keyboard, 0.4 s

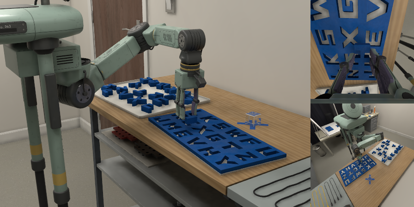R 100 438 1294, -5 100 8, -90 0 -44, 40. Base. Camera 517, -1 30 95, 100 2 0

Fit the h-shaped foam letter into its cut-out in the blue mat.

> d27 s105 i1 e1 x1
